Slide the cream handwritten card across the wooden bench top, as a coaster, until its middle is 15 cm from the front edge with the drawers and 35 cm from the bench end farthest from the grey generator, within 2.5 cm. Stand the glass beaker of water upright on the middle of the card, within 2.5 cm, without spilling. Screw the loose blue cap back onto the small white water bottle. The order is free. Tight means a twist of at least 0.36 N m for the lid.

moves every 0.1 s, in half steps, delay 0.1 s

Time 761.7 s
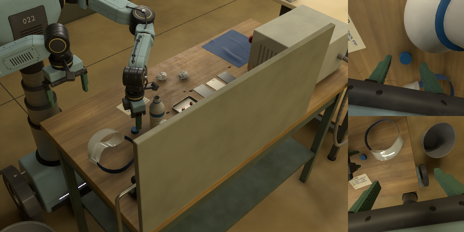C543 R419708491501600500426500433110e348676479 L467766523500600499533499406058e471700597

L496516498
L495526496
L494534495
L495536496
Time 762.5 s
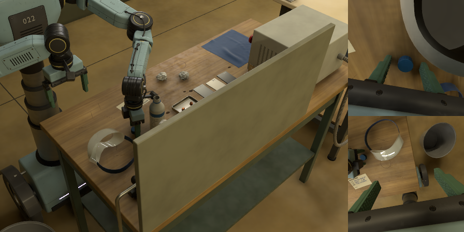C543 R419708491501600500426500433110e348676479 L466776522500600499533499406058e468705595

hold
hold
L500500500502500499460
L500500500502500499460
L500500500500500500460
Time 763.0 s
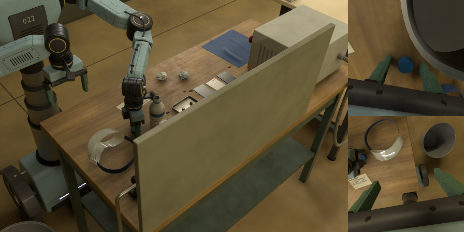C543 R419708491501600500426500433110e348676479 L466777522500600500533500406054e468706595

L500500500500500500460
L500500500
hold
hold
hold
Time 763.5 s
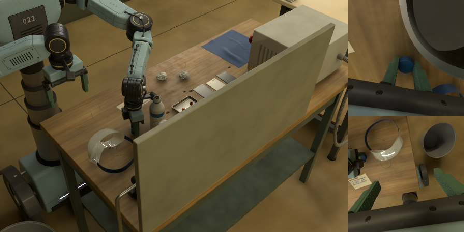C543 R419708491501600500426500433110e348676479 L466777522501600500533500406029e468705595

L500492500
L500478500
L500456500
L500428500e513462505
L500406500e515450504
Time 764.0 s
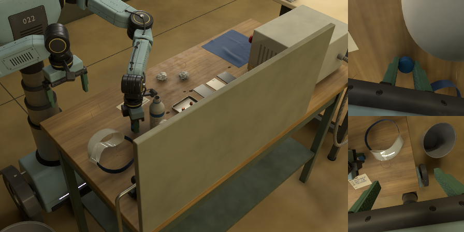C543 R419708491501600500426500433110e348676479 L466772522501600500533500406029e469703595

L500394500e513448505
L506392501e511448505
L515392504500500503500e510448503
L529402509
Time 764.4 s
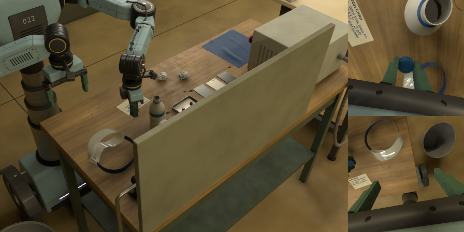C543 R419708491501600500426500433110e348676479 L466750522501600500533499406029e472692597

L548414515
L563434519
L568456520
L561474520
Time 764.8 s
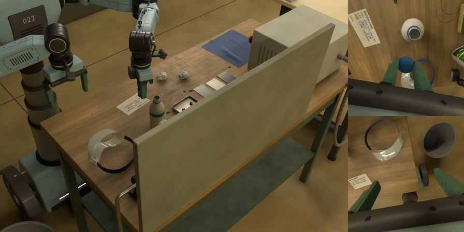C543 R419708491501600500426500433110e348676479 L476731525500600500533500406029e474683600

L545486515
L525494507
L510498500
L503500500
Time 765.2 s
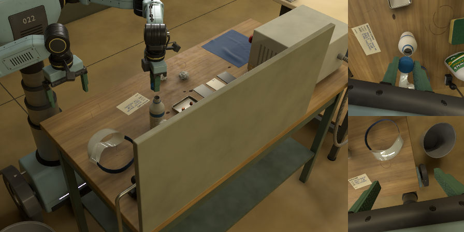C543 R419708491501600500426500433110e348676479 L486727528500600500533500406029e475681602

hold
hold
L502506499
L503512498
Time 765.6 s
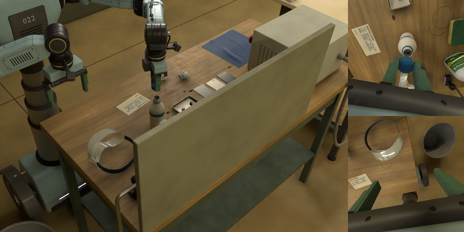C543 R419708491501600500426500433110e348676479 L486727528500600500533500406029e475681602

L503524498
L504532499
L504534499
L504532499
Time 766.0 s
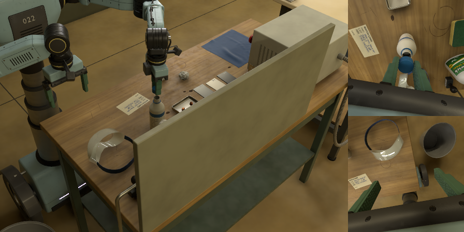C543 R419708491501600500426500433110e348676479 L487731528500600500533500406029e475684602

L500528500e501506504
L500524500
L500518500
L500518500
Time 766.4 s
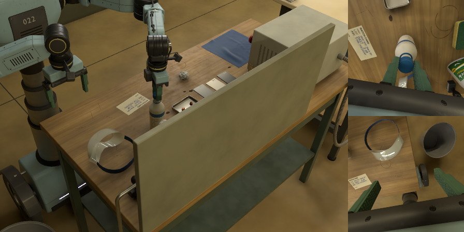C543 R419709491501600500426500433110e348677479 L487738528500600500533500406029e475686602

L500516500
L500512500
L500514500
hold
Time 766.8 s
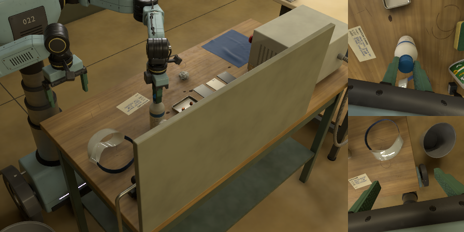C543 R419708491501600500426500433110e348677479 L487740528500600500533500406029e474687602

L501516502
hold
hold
L502516499500522500500
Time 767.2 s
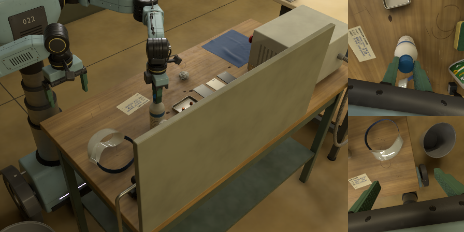C543 R419708491501600500426500433110e348677479 L487740528500600500533500406029e475687602

L502516499499548498500
L502516499497574500500
L503516500497594500500
L502516499497604500500e501500504
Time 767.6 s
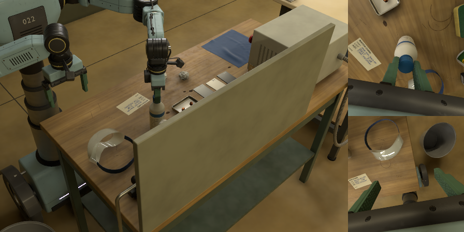C543 R419708491501600500426500433110e348677479 L487740528500600500501500400029e474687601

L502516499497606500500e501496502
L502514499497606500500
L502514499497606500500
L500514497497604500500
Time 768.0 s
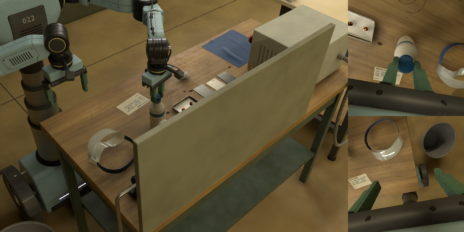C543 R419708491501600500426500433110e348676479 L487740528500600501430501429029e474686601

L500514497497606500500
L499514498497606500500e502500499
L500514500498606501500e501500504
L500514500498606501500e501502504
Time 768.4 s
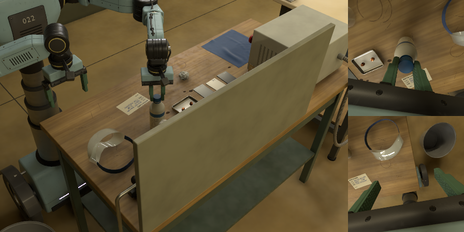C543 R419708491501600500426500433110e348676479 L487740527501600500400501500029e474686601

L500512500498604501500
L500512500498606501500
L500512500497606500500
L500512500497606500500
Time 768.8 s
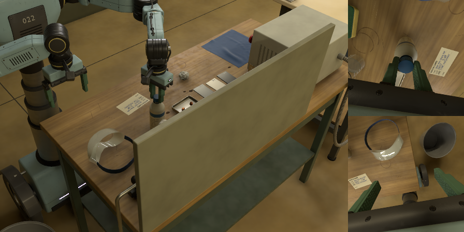C543 R419708491501600500426500433110e348676479 L487740527500600500430500571029e474686601

L500512500497606500500e502496503
L500512500497606500500
L500512500497606500500
L502510499497606500500
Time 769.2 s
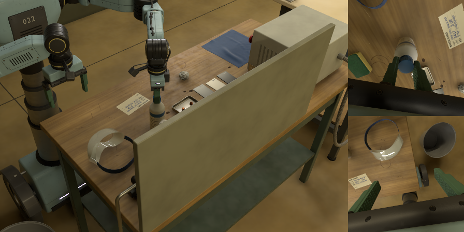C543 R419708491501600500426500433110e348677479 L487740528500600500502500600029e475685602

L502510499498602501500
L500510500497584500500
L499510498497560500500e501498502
L500510497498532501500
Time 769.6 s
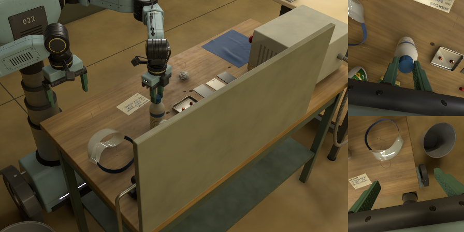C543 R419708491501600500426500433110e348677479 L487741528500600500568499574029e475686602

L500510497498512501500
hold
hold
R507506503499496496500 L500502500
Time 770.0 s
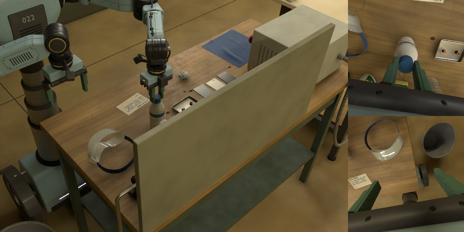C543 R419708491501600500426500433110e348676479 L487741528501600501577499563029e474685601

R516512508497492490500e496498498 L500492500
R526522516494486482500e492498496 L499470498
R533528526491478474500e491508494 L494450499
R541534532489474471500 L481442501500494500500
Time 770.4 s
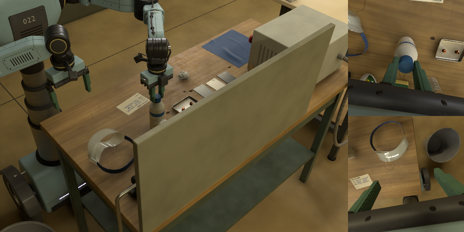C543 R423711493508600498430504429110e347676479 L487739528500600500577500563029e475685602

R547540535488472467500 L466448504500488500500
R550542535489470464500 L454458508500482500500
R548538537489470464500 L447472508501478502500
R548538537489470464500 L455482505501482502500e501488502
